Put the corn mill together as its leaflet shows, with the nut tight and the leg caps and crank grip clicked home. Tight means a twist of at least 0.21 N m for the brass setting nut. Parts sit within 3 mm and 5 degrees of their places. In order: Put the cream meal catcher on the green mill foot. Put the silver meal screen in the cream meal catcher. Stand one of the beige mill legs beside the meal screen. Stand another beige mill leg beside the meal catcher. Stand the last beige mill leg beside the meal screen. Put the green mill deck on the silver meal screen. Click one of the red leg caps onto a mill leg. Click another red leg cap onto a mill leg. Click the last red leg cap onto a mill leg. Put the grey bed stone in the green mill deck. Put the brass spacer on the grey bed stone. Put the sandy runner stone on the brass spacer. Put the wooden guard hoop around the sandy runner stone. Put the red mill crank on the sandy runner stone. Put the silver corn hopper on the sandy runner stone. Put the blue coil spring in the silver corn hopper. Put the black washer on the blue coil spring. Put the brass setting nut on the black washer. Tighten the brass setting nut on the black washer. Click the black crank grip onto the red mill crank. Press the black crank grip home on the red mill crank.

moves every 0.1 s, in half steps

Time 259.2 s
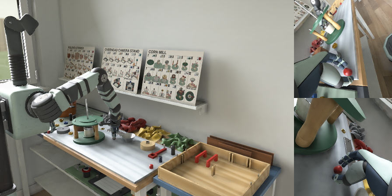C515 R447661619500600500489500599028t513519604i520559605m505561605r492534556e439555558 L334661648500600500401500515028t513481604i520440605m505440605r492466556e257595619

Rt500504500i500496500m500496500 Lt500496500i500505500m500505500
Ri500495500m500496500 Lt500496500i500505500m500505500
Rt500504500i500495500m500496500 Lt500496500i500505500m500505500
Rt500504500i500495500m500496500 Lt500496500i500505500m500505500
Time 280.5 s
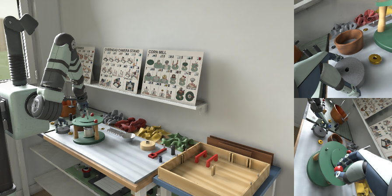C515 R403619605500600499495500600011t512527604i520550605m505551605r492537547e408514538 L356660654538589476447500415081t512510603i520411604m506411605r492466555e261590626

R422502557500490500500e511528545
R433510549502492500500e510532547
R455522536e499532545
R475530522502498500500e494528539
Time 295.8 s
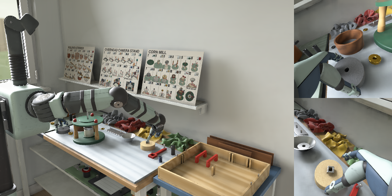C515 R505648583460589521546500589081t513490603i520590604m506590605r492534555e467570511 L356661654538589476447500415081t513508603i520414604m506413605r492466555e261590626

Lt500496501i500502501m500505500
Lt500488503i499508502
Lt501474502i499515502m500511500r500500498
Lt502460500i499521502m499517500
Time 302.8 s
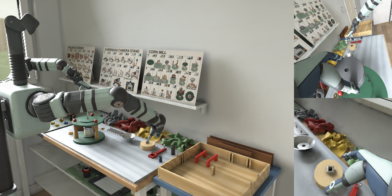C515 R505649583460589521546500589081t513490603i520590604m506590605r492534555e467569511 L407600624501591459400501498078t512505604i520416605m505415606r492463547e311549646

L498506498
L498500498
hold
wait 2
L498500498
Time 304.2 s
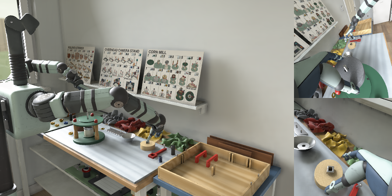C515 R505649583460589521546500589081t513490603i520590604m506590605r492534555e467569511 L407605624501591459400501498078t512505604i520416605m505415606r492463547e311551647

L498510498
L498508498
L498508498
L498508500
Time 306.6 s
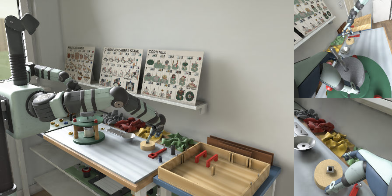C515 R505649583460589521546500589081t513490603i520590604m506590605r492534555e467569511 L407621624501591459400501498078t513506604i520416605m505415606r492463547e313557650

L496510499
L496510499
L498508498
L498508498
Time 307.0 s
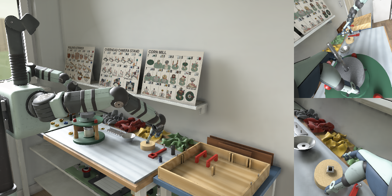C515 R505649583460589521546500589081t513490603i520590604m506590605r492534555e467569511 L406623624502591459400501498078t513506604i520416605m505415606r492463547e314558650

L498510498
L498510500
L498510500
L498508500
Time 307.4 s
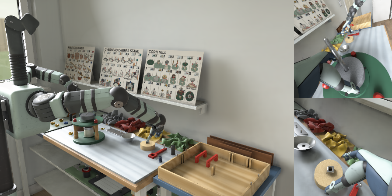C515 R505649583460589521546500589081t513490603i520590604m506590605r492534555e467569511 L407626624501591459400501498078t513506604i520416605m505415606r492463547e314559650

L498504498
L500502498
L500504498
L498504500t502461498
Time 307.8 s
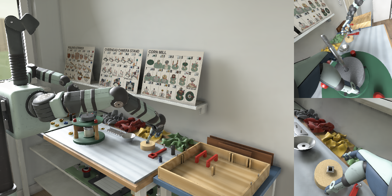C515 R505649583460589521546500589081t513490603i520590604m506590605r492534555e467569511 L407627624501591459400501498078t513506604i520416605m505415606r492463547e315560650

L498502498
L498502498
hold
L496504501
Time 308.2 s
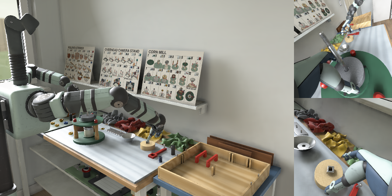C515 R505649583460589521546500589081t513490603i520590604m506590605r492534555e467569511 L407628624502591459400501498077t513505604i520416605m506415606r492463547e315560651

hold
L498498498500500500500
hold
hold
hold
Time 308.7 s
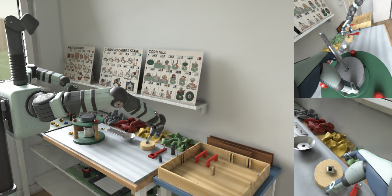C515 R505649583460589521546500589081t513490603i520590604m506590605r492534555e467569511 L407628624502591459400501498077t513505604i520416605m506415606r492463547e315560651

Lt501462498
hold
Lt500471501i498516502m501514500
Lt500490501i499505501m500505500
Lt500501500i500499500m500499500
hold
Lt500501500
Li500500501m500499500
Lt501502500i500498500
Lt501503499i500496499m500499500
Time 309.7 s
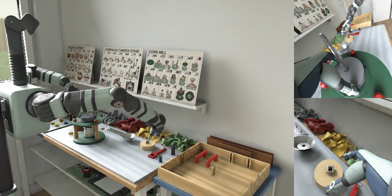C515 R505649583460589521546500589081t513490603i520590604m506590605r492534555e467569511 L407628624502591459400501498081t512509603i520412605m505412606r492463547e315560651

hold
L496500499500500502500
hold
hold
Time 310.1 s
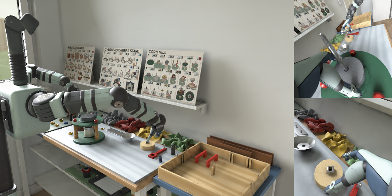C515 R505649583460589521546500589081t513490603i520590604m506590605r492534555e467569511 L407628624501591459400500498081t513511602i519411604m505412606r492463547e315560650

hold
hold
hold
Li499499499
hold
hold
L498500500
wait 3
Li500497499
hold
hold
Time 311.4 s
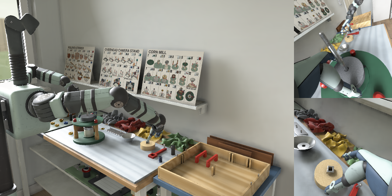C515 R505649583460589521546500589081t513490603i520590604m506590605r492534555e467569511 L407628624501591459400500498081t513511602i519409603m505412606r492463547e315560650

Li500499500
Lr500501503
Li500501500
hold
L498498498
Lm500499500r500501501
Lt499499501i501501501r500501503
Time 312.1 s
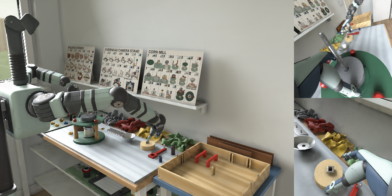C515 R505649583460589521546500589081t513490603i520590604m506590605r492534555e467569511 L407628624501591459400500498081t513511602i519410603m505412606r492465550e315560650

Lr500501504
Lr500501504
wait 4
Li499501501
hold
hold
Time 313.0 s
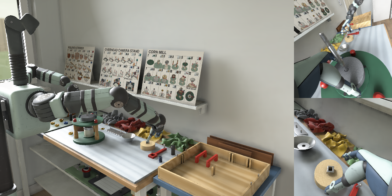C515 R505649583460589521546500589081t513490603i520590604m506590605r492534555e467569511 L407628624501591459400500498081t512510603i520410604m505411606r492466554e315560650

L496490503
L497482507i500501501
L496470513
L497464519
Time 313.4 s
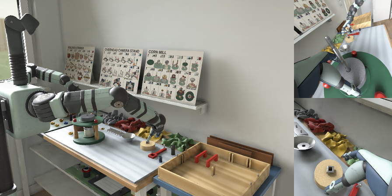C515 R505649583460589521546500589081t513490603i520590604m506590605r492534555e467569511 L407625625501591459400500498081t512510603i520411604m505411606r492466554e314558650

L500462535i500499500r500500501
L502464548
L507468556
L512474559
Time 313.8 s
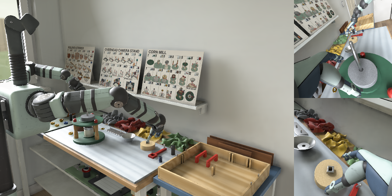C515 R505649583460589521546500589081t513490603i520590604m506590605r492534555e467569511 L407617635501591459400500498081t512510603i520411604m505411606r492466555e314555649

L518488560500498500500
L524502557498496500500
L527512554
L529516552500496500500
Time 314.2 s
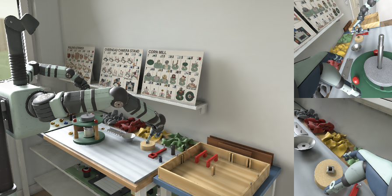C515 R505649583460589521546500589081t513490603i520590604m506590605r492534555e467569511 L413617647502591458400500496081t512510603i520411604m505411606r492466555e320556649

L529518554500496500500
L529518552500496500500
L527522552500496500500
L524532547500496500500
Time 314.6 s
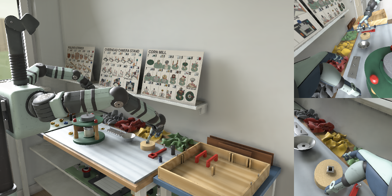C515 R505649583460589521546500589081t513490603i520590604m506590605r492534555e467569511 L419621658502591458400500494081t512510603i520411604m505411606r492466555e330559649

L518544534
L509556519
L503562506
L498564498
